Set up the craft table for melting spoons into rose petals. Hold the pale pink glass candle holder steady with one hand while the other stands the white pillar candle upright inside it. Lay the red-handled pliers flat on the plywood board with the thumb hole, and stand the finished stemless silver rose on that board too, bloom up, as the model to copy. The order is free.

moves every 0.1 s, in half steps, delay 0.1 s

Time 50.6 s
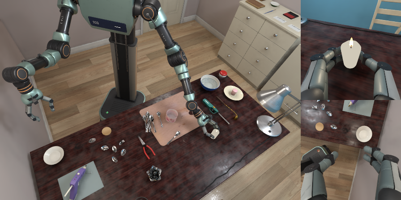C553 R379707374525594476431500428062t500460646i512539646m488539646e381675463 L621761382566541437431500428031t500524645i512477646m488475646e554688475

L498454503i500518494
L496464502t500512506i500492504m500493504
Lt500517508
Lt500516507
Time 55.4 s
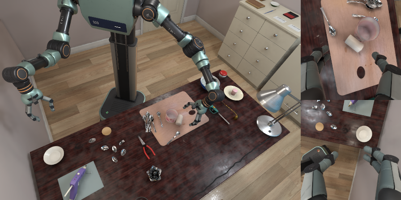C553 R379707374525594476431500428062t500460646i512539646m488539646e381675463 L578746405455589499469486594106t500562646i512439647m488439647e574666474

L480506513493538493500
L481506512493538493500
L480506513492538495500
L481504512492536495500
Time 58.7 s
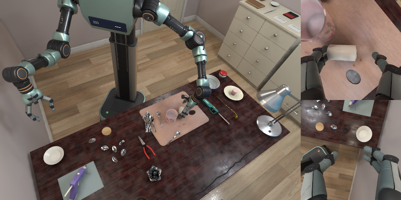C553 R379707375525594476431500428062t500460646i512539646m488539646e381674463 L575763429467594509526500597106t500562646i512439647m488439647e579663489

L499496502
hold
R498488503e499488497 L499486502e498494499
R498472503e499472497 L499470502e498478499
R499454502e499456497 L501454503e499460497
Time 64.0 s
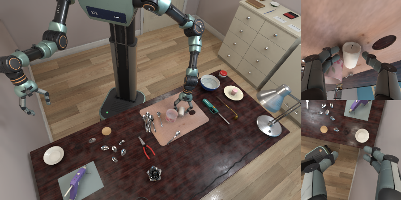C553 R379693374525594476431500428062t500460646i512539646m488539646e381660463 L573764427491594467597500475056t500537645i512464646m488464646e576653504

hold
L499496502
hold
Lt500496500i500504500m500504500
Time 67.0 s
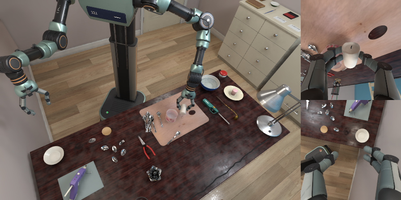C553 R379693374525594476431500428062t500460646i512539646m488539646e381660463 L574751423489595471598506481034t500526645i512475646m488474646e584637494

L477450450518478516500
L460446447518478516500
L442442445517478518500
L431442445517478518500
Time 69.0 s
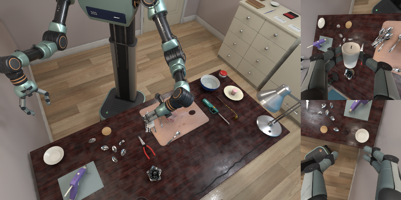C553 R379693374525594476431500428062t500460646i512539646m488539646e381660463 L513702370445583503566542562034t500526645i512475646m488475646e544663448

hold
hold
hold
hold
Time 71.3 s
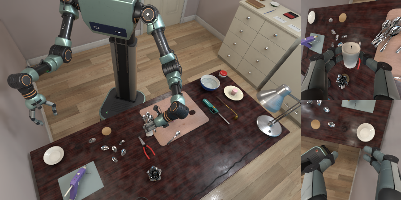C553 R379718374525594476431500428062t500460646i512539646m488539646e381684464 L514727370444583502566543562034t500526645i512475646m488475646e544687448

R498538503e498536496 L498538503e494540494
R498538503e498536496 L499536502e494540494
R499538502e498536496 L499536502e496540495
R498538503e499538497 L501538503e496540495
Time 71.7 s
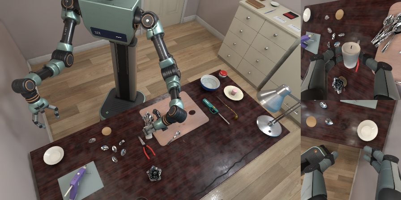C553 R379727374525594476431500428062t500460646i512539646m488539646e381693464 L513736370444583502566543562034t500526645i512475646m488475646e544696448

R498538503e499538497 L500538504e496540495
R500536504e499538497 L500534504e496540495
R501528503e499534494 L498526503e497538493
R499516502e499522494 L499514502e497526493
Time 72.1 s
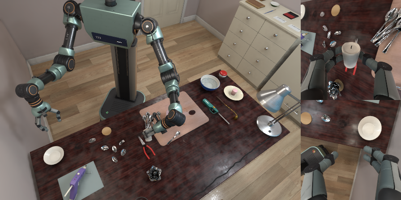C553 R379735375525594476431500428062t500460646i512539646m488539646e381702464 L514745370444583503566543562034t500526645i512475646m488475646e544705448

hold
hold
hold
hold
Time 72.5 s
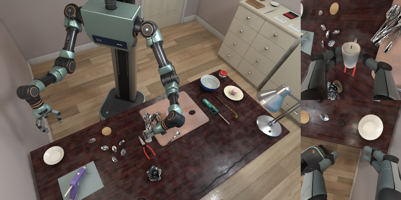C553 R379737374525594476431500428062t500460646i512539646m488539646e381705463 L514746369444583502566543562034t500526645i512475646m488475646e544708447

hold
L478500501505496503500
L455500500507490507500
L426502498513484510500
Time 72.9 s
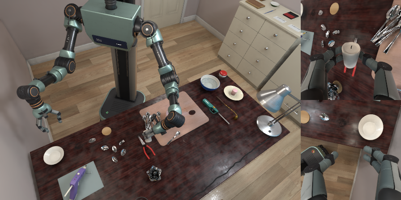C553 R379737374525594476431500428062t500460646i512539646m488539646e381705463 L512747369444583503565542563034t500526645i512475646m488475646e543708447

L405502497517480515500
L393502497517478518500
L390502495517478518500
L387504496519476519500
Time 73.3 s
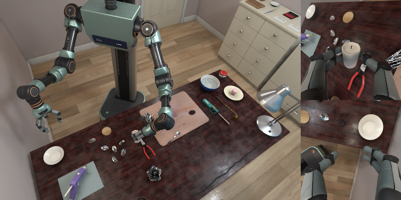C553 R379738374525594476431500428062t500460646i512539646m488539646e381705463 L494748368435576503552541575034t500526645i512475646m488475646e534712446

L392502496520476517500
L391504498520476517500
L392502496517478518500
L392504496517476518500
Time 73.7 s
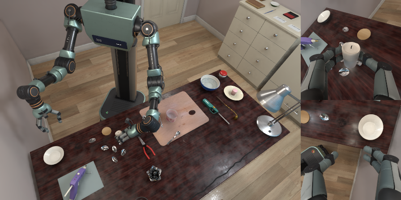C553 R379737374525594476431500428062t500460646i512539646m488539646e381705463 L470749367426567502533534588034t500526645i512475646m488475646e521716445

L387504496517476518500
L392504496517476518500
L389504497519476519500
L389504497519476519500
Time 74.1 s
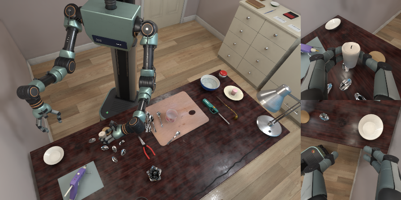C553 R379738374525594476431500428062t500460646i512539646m488539646e381705463 L447750365418557497513525596034t500526645i512475646m488475646e508718446

L389502497517476518500
L389502497517476518500
L393504497518478516500
L405512497517480515500
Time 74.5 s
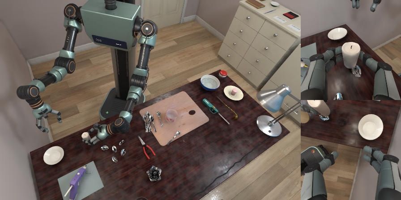C553 R378738374525594476431500428062t500460646i512539646m488539646e381705463 L423751364412546489494511599034t500526645i512475646m488475646e494717447

L419520497513482513500
L452534501507488507500
L482542503502494504500
L501536503
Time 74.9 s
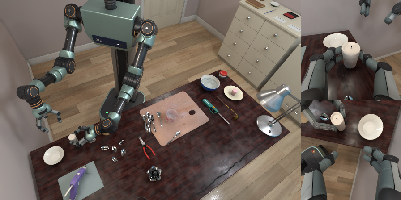C553 R378738374525594476431500428062t500460646i512539646m488539646e381705463 L406755363410540483482500598034t500526645i512475646m488475646e485713446

L504522500
L503510502
R501498503
hold
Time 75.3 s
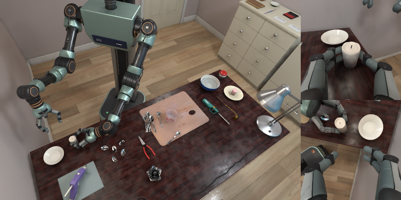C553 R379737375525594476431500428062t500460646i512539646m488539646e381705463 L405760363409538482481500598034t500526645i512475646m488475646e485710443

hold
L504506505t500491497i500506498m500507498
L504506505501500498500t500497499i500502499m500502499
Lt500501500i500499500m500499500
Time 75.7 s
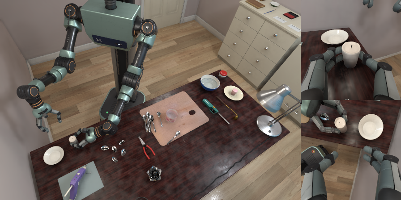C553 R378737375525594476431500428062t500460646i512539646m488539646e381705463 L405761363409538482481500598034t500526645i512475646m488475646e485710443

Lt500502500i500498500m500498500
Lt500503500i500497500m500497500
Lt500504500i500496500m500496500
Lt500512500i500488500m500488500
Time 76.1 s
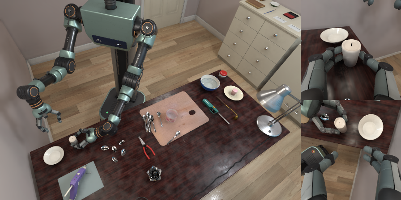C553 R379738374525594476431500428062t500460646i512539646m488539646e381705463 L406762363410539482481500598040t500529645i512472646m488472646e485711443

Lt500511500
Lt500509500
Li500496500
hold
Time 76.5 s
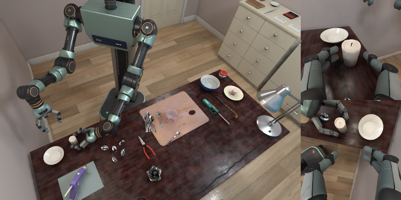C553 R379738374525594476431500428062t500460646i512539646m488539646e381705463 L406762363410539482481500598062t500540645i512461646m488461646e485711443

hold
L502494504
L517486506
L537474509
L557462514
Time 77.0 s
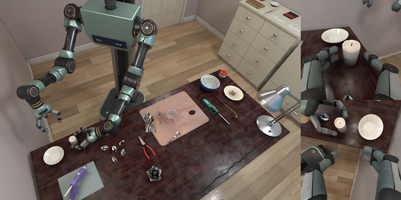C553 R378738374525594476431500428062t500460646i512539646m488539646e381705463 L408760363410539482481500598063t500541645i512460646m488461646e486712445

L569456515t500504500i500496500m500495500
L581452513t500512500i500487500m500487500
L588452510t500517500i500482500m500482500
L596454508m500486500
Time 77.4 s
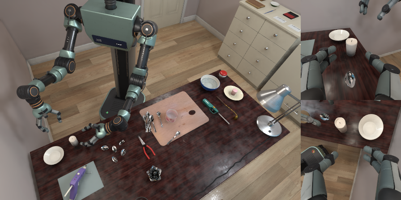C553 R379737375525594476431500428062t500460646i512539646m488539646e381705463 L423751365410540482480500598078t500548645i512453647m488453646e494721453

L602454507501500503500m500492500
L605460509t500503500
L608466516
L607474522499502502500
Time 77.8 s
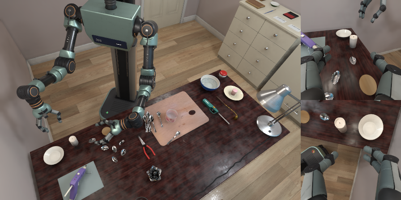C553 R379737374525594476431500428062t500460646i512539646m488539646e381705463 L445743367410539482480500598099t500559645i512442646m488442646e510725456

L611478527
L610484528
L609486530501500503500
L608490532
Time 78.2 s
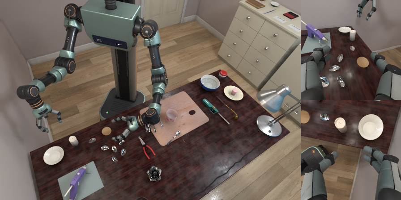C553 R379737375525594476431500428062t500460646i512539646m488539646e381705463 L468739372409538482481500598100t500559645i512442646m488442646e531724461

L608492534
L607494536
L607496536499500502500
L606496538
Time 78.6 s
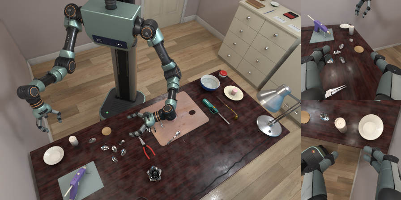C553 R379737374525594476431500428062t500460646i512539646m488539646e381705463 L491737379409538482480500598100t500559645i512442646m488442646e552717468

R502498501 L605498539501502503500
R518496494502506501500 L603500538
R538496484505512503500 L602502540499500502500
R566494470507518507500 L603504543
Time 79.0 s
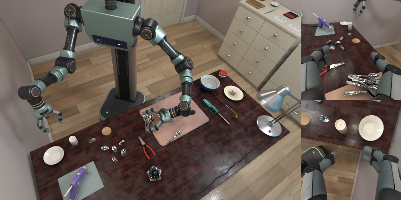C553 R381737373524594476429500430062t500460646i512539646m488539646e382704463 L514737387409537482481500598100t500559645i512442646m488442646e569704475

R585492461511524509500 L605508547
R594496459513528510500 L605510547
R584506463511526509500 L600512548501502503500
R558520475506518506500 L599514552
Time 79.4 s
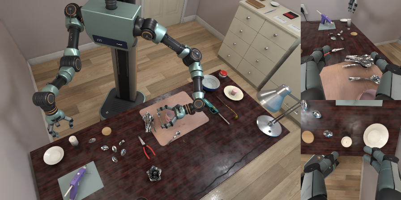C553 R396737366515597481419501441062t500460646i512539646m488539646e394695456 L533739395409536482480500598100t500559645i512442646m488442646e579690480

R525530490 L595518555
R504522500500502500500 L593522555500500500500
L590526556
L589530558
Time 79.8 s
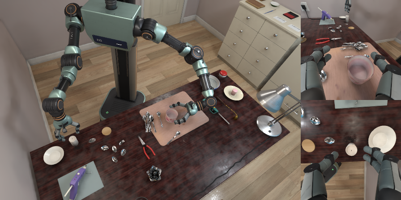C553 R404742362511598483414500448062t500460646i512539646m488539646e398688453 L557745407408535482480500598100t500559645i512442646m488442646e581686481

L579530554
L561526545
L537518532
L514510518502502501500
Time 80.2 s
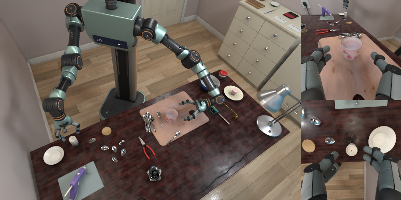C553 R404742362511598483414500448062t500460646i512539646m488539646e398688453 L573750416408535481480500598100t500559645i512442646m488442646e578692479

R498498503
L496498502500500500500
hold
hold
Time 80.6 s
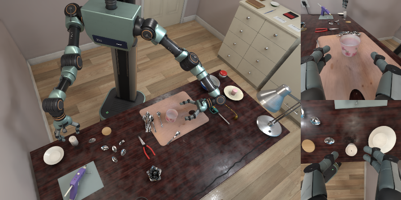C553 R404742362511598483414500448062t500460646i512539646m488539646e398688453 L574752418408534482480499598100t500559645i512442646m488442646e575694476

hold
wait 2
L496494502
hold
hold
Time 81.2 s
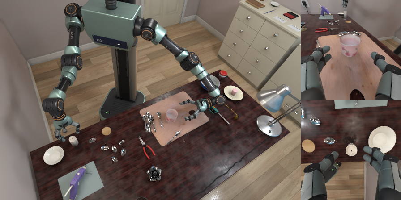C553 R404742362511598483414500448062t500460646i512539646m488539646e398688453 L574752418408535482481499598100t500559645i512442646m488442646e576694476

hold
R498512503 L481504500
R498524503t500503500i500497500m500497500 L466514498
R497532505t500505499i500496500m500496500 L454520495
R497532505t500503500i500497500m500497500 L449522492t500496500i500504500m500504500
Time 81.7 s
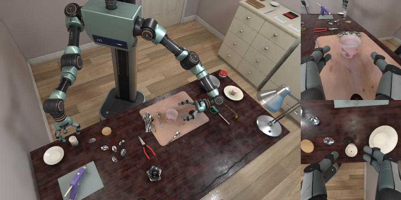C553 R404745362511598483414500448061t500460646i512539646m488539646e398688453 L571753417408535482481499598100t500559645i512442646m488442646e576695478

R497530505t500506499i500495500m500495500 L450520493t500494501i500504501
R498524503t500499500i500500501m500500501 L457516494t500497500i500503500
R498520503t500499500i500501500m500501500 L463514496t500496501i500503501m500503501
R498520503 L464514497t500500499i500501500m500501500
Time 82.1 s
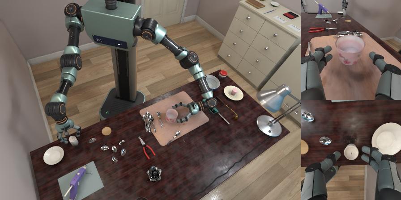C553 R404751363511598483414500448052t500465645i512534647m488534647e397689453 L561758415408535482481499598092t500555646i512445647m488445646e576697482

L467510496t500499500i500503500m500503500
R498502503 L472508496t500502500i500499500m500499500
L482504498t500501500i500499500
hold
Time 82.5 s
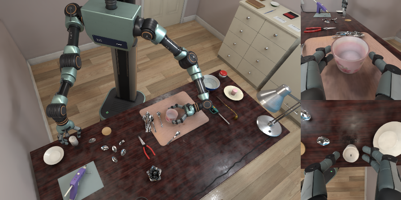C553 R404754362511598483414500448055t500463645i512536647m488536647e397688452 L554761414408535482481499598090t500554646i512447647m488448647e575699483

hold
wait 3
R500496504 L500496504
hold
hold
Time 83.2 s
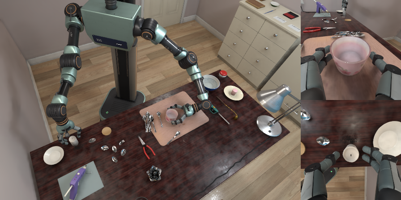C553 R404754363511598483414500448056t500463645i512536646m488536646e397688452 L554761414408535482480499598092t500555646i512446647m488446647e575699484

hold
Rt500508500i500492500m500492500 Lt500491500i500507500m500508500
Rt500512500i500488500m500488500 Lt500488500i500511500m500511500
Rt500512500i500488500m500488500 Lt500489500i500511500m500511500
Rt500502500i500499500m500499500 Li500511500m500511500
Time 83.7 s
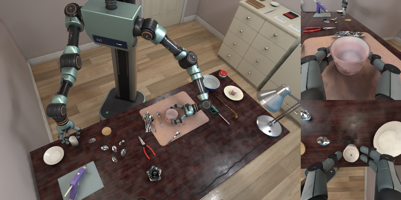C553 R404754363511598483414500448039t500472645i512528647m488528647e397688452 L554761414408535482480499598075t500546646i512453647m488454647e575699484

Rt500507498i500495499m500495499 Lt500505500i500501500m500501500
Rt500514495i500490497m500489497 Lt500496500i500506500m500506500
Rt500519493i500485495m500485495 Lt500486499i500510499m500510499
Rt500517494i500486496m500485496 Lt500483498i500514498m500514498
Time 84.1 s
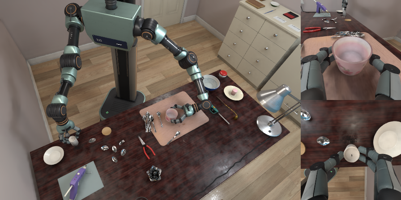C553 R404754363511598483414500448032t500476644i512525646m488525646e397688452 L554761414408535482480499598072t500546646i512457647m488457647e575699484

R500490504t500518494i500485496m500485496 L499492502t500482498i500518497m500518497
R500480504i500486496 L499482502t500479497i500519497m500519497
R500472504 L498470503i500517498m500518498
R500468504 L498464503m500517498
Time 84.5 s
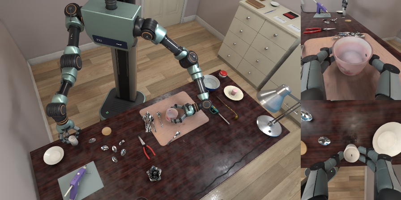C553 R404752363511598483414500448032t500476644i512524646m488525646e397689453 L554759413408535482481499598070t500546646i512459646m488459646e576698484

R500466504 L498464503
R498468503 L499468502
R498478503 L499476502
R498488503
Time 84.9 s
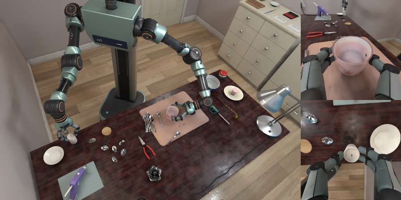C553 R404746363511598482414500448032t500476644i512524646m488525646e398689453 L554753413408535482481499598070t500546646i512459646m488459646e580690486

hold
hold
R501482503 L480490497
R501466503 L458486488
R501454503 L431480478
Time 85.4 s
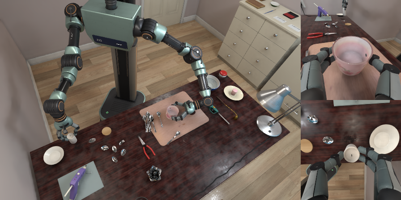C553 R404745363511598483414500448032t500476644i512524646m488525646e398689453 L553752413408535482480499598070t500546646i512459646m488459646e581688486

R500454504 L414478472
R501448506 L400478468500498500500
R501450506 L398480467
R500454504 L395482465
